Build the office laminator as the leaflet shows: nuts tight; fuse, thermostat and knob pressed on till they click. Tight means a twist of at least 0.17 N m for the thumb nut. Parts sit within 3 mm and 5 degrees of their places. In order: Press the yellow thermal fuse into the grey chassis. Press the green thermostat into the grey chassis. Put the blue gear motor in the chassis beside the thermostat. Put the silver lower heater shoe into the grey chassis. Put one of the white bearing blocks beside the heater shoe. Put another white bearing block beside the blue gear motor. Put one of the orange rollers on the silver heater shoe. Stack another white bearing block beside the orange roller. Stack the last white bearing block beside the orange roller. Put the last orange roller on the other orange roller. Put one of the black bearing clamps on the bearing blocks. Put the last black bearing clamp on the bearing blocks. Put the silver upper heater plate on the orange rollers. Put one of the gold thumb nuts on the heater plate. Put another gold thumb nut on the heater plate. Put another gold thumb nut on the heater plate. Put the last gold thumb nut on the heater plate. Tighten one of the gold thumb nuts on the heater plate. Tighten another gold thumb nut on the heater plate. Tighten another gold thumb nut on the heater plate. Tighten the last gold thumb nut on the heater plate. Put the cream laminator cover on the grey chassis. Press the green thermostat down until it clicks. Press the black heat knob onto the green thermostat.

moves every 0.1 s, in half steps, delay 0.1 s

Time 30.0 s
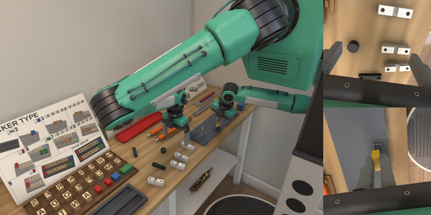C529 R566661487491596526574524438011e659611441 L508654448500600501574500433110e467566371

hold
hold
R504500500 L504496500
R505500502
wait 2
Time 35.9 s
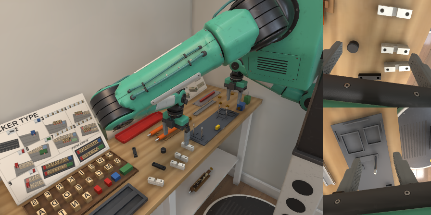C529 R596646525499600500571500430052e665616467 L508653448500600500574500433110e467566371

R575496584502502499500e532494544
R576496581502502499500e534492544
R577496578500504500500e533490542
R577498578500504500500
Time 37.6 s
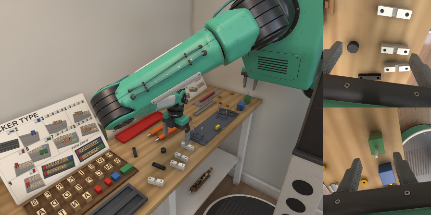C529 R628647562500600500568501427052e677612485 L508653448500600500574500433110e467566371

R502504499
R503526501
R504552503499500498500
R504566503
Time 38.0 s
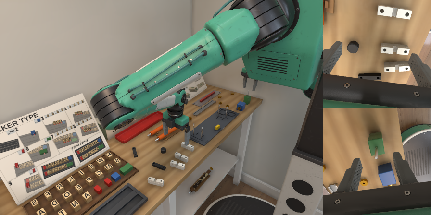C529 R629651562500600500568500427052e677613484 L508653448500600500574500433110e467566371

R503570505
R502562504e497502499
R501548502
R503526501
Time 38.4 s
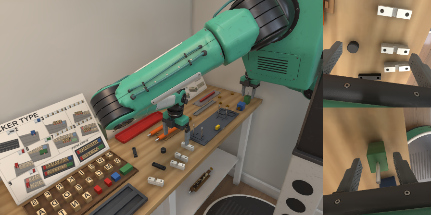C529 R629666563501600500568499427052e676613483 L508653448500600500574500433110e467566371

R502508499
hold
R501498497500500500467
hold
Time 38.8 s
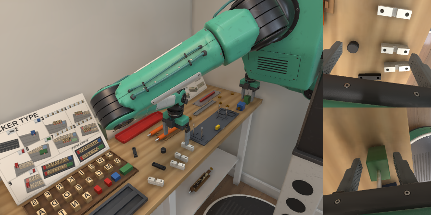C529 R629667563500600500568500427052e676613483 L508653448500600500574500433110e467566371

hold
hold
hold
hold
R501474497
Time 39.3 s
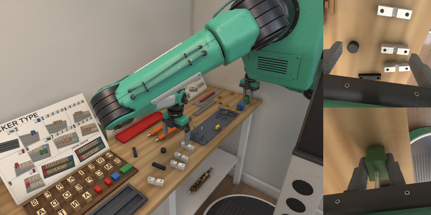C529 R629667563501600500568499427030e676613483 L508653448500600500574500433110e467566371

R498448496
R491436491503498501500
R482440480505496502500
R462452458507496501500
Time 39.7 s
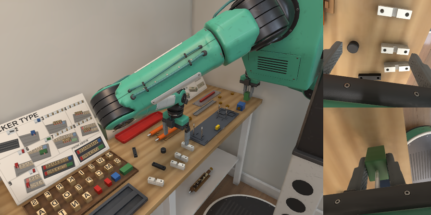C529 R627657562500600501569501428030e677613482 L508653448500600500574500433110e467566371

R444468438509496500500
R433484424509496500500e484504452
R431494420510496502500e485502450
R432502422510494502500
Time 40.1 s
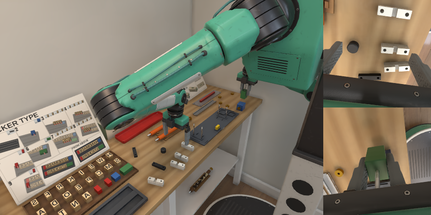C529 R613651546499600509572507430030e674614472 L508653448500600500574500433110e467566371

R433506424510494502500
R432512426510496502500
R434520427510496502500e478500453
R448524438507496501500e486498462
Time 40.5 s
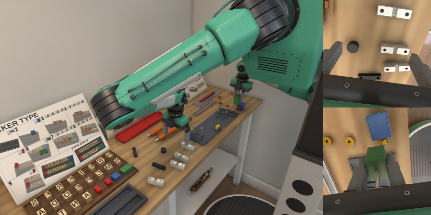C529 R600653532498599515574512433030e669614461 L508653448500600500574500433110e467566371

R465520455505496502500
R482512476
hold
hold
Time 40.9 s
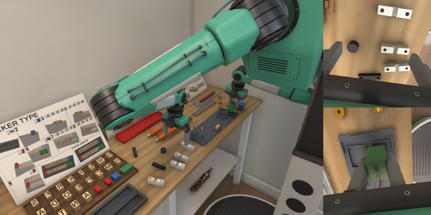C529 R593657524497598519575514435030e668613457 L508653448500600501574500433110e467566371

hold
R502498499
R502500499
R504514500
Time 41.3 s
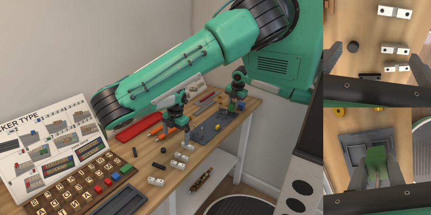C529 R593658524497598519575514435030e668613457 L508653448500600501574500433110e467566371

R506528504500502500500
R507526501
R504516498
R503508496
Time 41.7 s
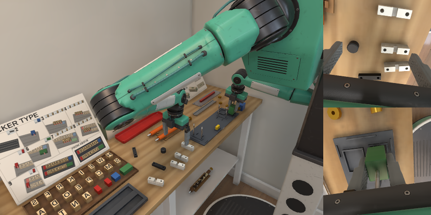C529 R594662524498598519574514435030e668613456 L508653448500600500574500433110e467566371

R502502495
R503498492
R502498490
R504502494493500499500
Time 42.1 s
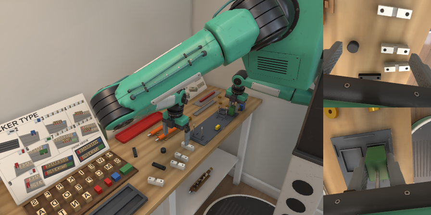C529 R594663524497598520574515435030e669613455 L508653448500600500574500433110e467566371

R503504496481500498500
R502506499476500496500
R502508499476500496500
R501508502481502498500
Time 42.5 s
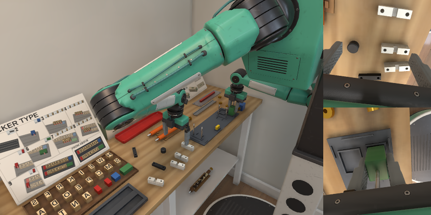C529 R594664524499600506574505433030e665615460 L508653448500600500574500433110e467566371

R501508502488502497500
R500508500
R500508500
hold
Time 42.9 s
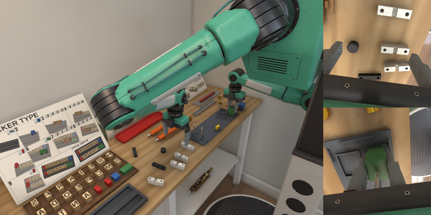C529 R594665525501600501574500432030e662616462 L508653448500600501574500433110e467566371

hold
hold
R502504499
R502500499
R502498499
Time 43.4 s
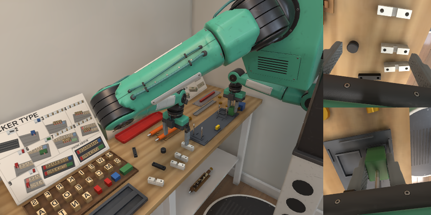C529 R594665525501600501574500432030e662616462 L508654448500600500574500433110e467566371

hold
hold
R500496500
R499494498e503500510
Re504500509
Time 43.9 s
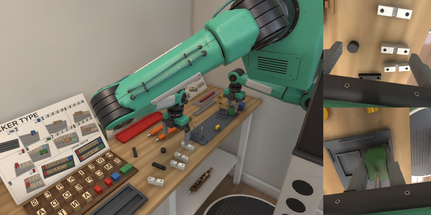C529 R594665525501600501574500432030e663616462 L508653448500600500574500433110e467566371

hold
hold
R501498497
hold
hold
hold
R502498499
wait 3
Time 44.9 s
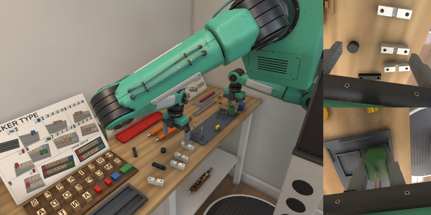C529 R594665525500600501574500432030e663616463 L508653448500600500574500433110e467566371

R502498499500500500514
R502498499500500500510
hold
R502484499
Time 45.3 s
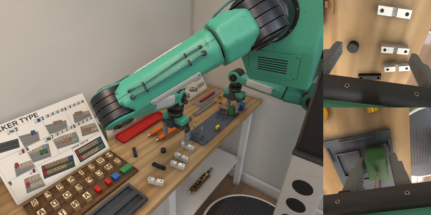C529 R594664525501600500574500432040e663616463 L508653448500600501574500433110e467566371

R503458501
R506444504500498500500
R511442508500498500521
R527454525498496501500
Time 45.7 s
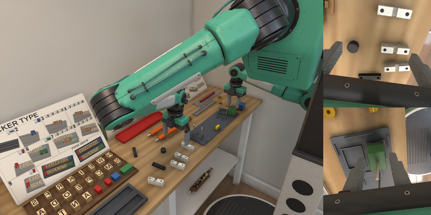C529 R595654526500600501574500433043e663616464 L508653448500600501574500433110e467566371

R548472546498494501500
R566488559500492500500e542492542
R577496563500492500500e549488543
R569498556500494500500e541488536
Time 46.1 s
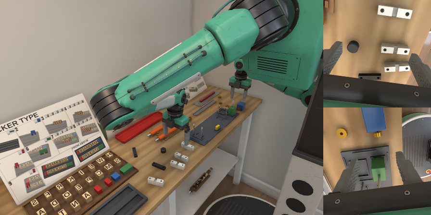C529 R607651537500600500578500437061e671615471 L508653448500600501574500433110e467566371

R550498545500496500500
R531498527
hold
hold
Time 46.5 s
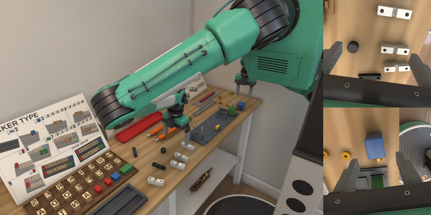C529 R614650544500600500579500439061e675613475 L508653448500600500574500433110e467566371

R499502498
R497518499
R494536501500502500500
R494550501
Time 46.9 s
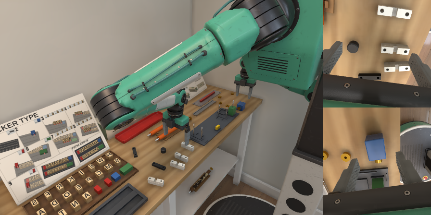C529 R614654544500600500579500438061e674614475 L508653448500600500574500433110e467566371

R494556501502502499500
R498550501
R503540501
R503522501
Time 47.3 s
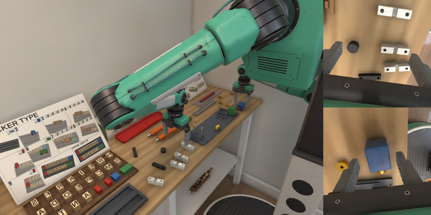C529 R613666544501600500578499437061e672614473 L508653448500600500574500433110e467566371

hold
hold
R502498499500500500466
hold
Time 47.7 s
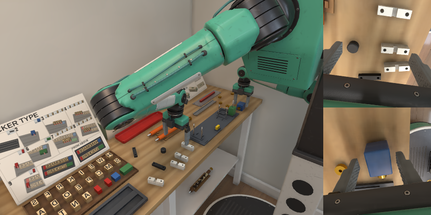C529 R613666544501600500578499437039e672614473 L508653448500600500574500433110e467566371

hold
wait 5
R503498501
hold
hold
